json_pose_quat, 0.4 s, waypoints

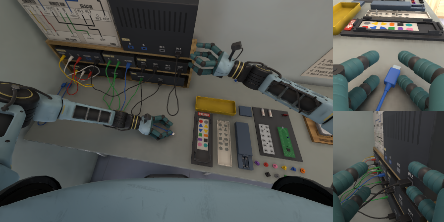R 544 -106 1081, 44 90 5, 90 -44 0, 49, tips 19 -33 131, 19 33 131, -19 33 131, -19 -33 131. L 357 -8 829, -8 -94 -32, -100 8 0, 22, tips 19 19 131, 19 -19 131, -19 -20 131, -19 20 132. Base. Head 0 60. Camera 120 -1 1415, 49 0 -87, 0 -100 0
{"right": {"position": [0.544, -0.106, 1.081], "rotation": [0.384, -0.584, -0.364, -0.616], "gripper": 0.049, "thumb": [0.019, -0.033, 0.131], "index": [0.019, 0.033, 0.131], "middle": [-0.019, 0.033, 0.131], "ring": [-0.019, -0.033, 0.131]}, "left": {"position": [0.357, -0.008, 0.829], "rotation": [0.427, 0.550, -0.599, 0.395], "gripper": 0.022, "thumb": [0.019, 0.019, 0.131], "index": [0.019, -0.019, 0.131], "middle": [-0.019, -0.020, 0.131], "ring": [-0.019, 0.020, 0.132]}, "base": [0.000, 0.000, 0.000], "head": [0.001, 1.052]}

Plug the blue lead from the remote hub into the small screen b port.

{"right": {"index": [0.019, 0.032, 0.131], "middle": [-0.019, 0.032, 0.131], "ring": [-0.019, -0.032, 0.131]}, "left": {"position": [0.390, -0.011, 0.828], "rotation": [0.412, 0.572, -0.578, 0.411]}}
